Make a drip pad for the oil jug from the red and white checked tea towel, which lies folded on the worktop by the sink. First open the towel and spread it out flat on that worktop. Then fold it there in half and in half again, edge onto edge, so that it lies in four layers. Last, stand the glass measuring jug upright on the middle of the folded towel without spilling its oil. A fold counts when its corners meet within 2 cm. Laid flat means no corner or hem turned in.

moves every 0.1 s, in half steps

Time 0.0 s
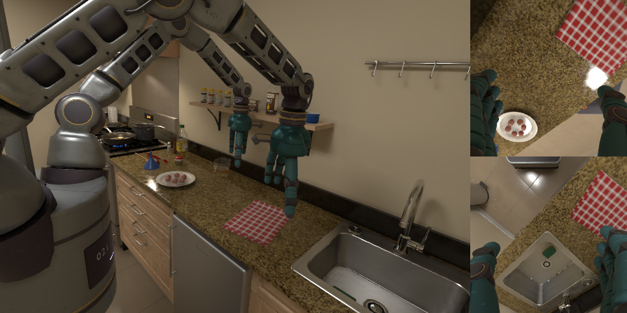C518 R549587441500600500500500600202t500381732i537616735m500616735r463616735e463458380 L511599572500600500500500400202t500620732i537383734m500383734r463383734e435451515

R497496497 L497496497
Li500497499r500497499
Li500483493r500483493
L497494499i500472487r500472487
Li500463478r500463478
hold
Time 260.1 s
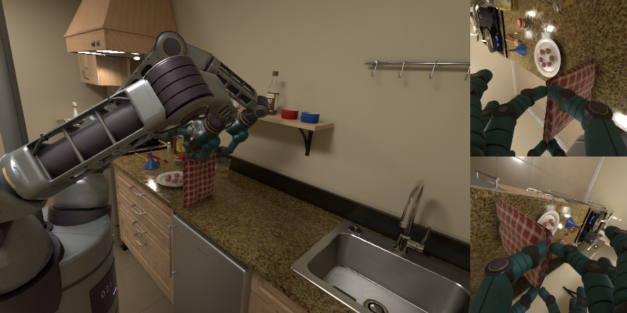C518 R455588533453567557434430528001t500484732i537624732m500513734r463624732e473506377 L483588568443569544555572458000t500515732i537375732m500487735r463375732e438477493

R548550461499500503500 L547550459
R545552460497500503500 L545552460500502500500e555540493
R545552460497500503500 L542552459502502499500
R543552461497500503500 L542554459
R543556461 L543554461
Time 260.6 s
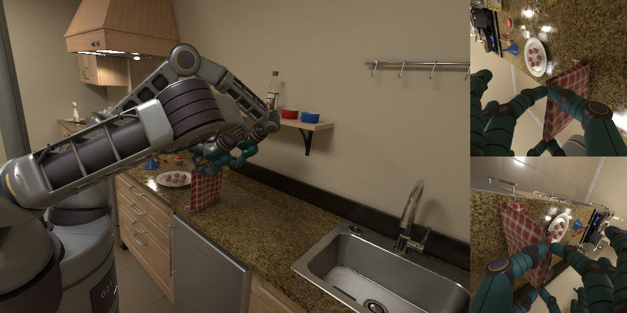C518 R467602524451567556436429529001t500484732i537624732m500513734r463624732e480515371 L495602559442568545554573458000t500515732i537375732m500487735r463375732e452486490

R543554461497502503500 L543554461500502500500
R543554461 L543552461
R543554461497500503500 L543554461
R544554463 L543552461
R544554463499500503500 L543554461502502499500
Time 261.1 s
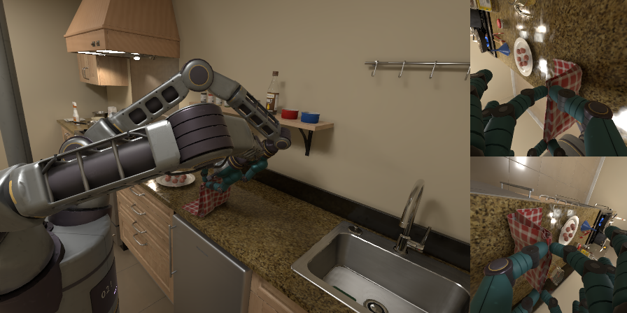C518 R479616514449566555438427530001t500484732i537624732m500513734r463624732e485525366 L506617549441567545553574459000t500515732i537375732m500487735r463375732e464498485

R543554461499502503500 L543554461
R543554461497502503500 L544554458
R544554463 L543554461
R542554463496500501500 L543554461e544564486
R543554461 L543554461502502499500e542568487
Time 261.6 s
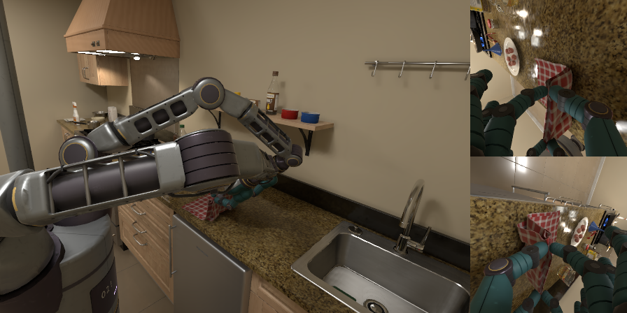C518 R490631505448566555441426532001t500484732i537624732m500513734r463624732e490536362 L518631540441566546552575459000t500515732i537375732m500487735r463375732e476512480

R543554461499500503500 L545552460
R547550459499502503500 L545550460
R552542455497502503500 L550542456
R556528454 L553530453
R557520451496500501500 L558518449
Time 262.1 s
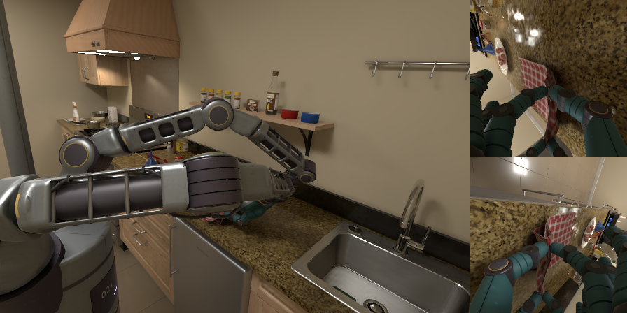C518 R504642494446565554443425533001t500484732i537624732m500513734r463624732e492547359 L532642529440566546552576460000t500515732i537375732m500487735r463375732e485529474

R558514449 L556512450
R554510455496500501500 L555510452
R549508459 L548508457500502500500
R541504466496500501500 L539506467
R532502471 L528504473
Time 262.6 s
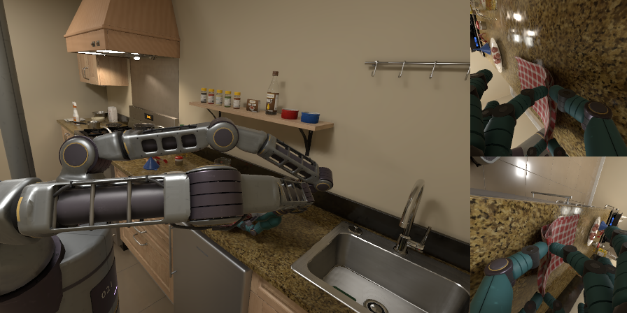C518 R517645484445565553444425534001t500484732i537624732m500513734r463624732e494552358 L545646519441566547551575459000t500515732i537375732m500487735r463375732e491546468

R515500484 L515500484
hold
hold
hold
hold
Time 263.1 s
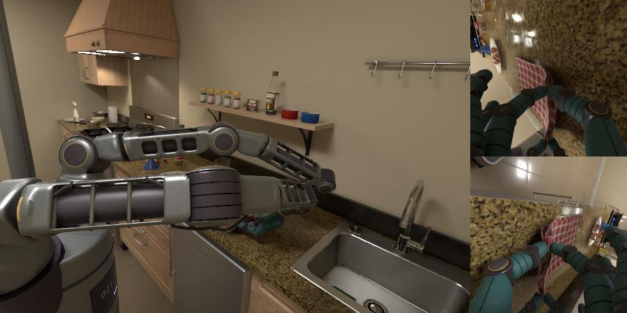C518 R518646483445565552444425535001t500484732i537624732m500513734r463624732e494553359 L546646517441566547551575459000t500515732i537375732m500487735r463375732e492550466

R499496496
hold
hold
R499496498
L497496499
hold
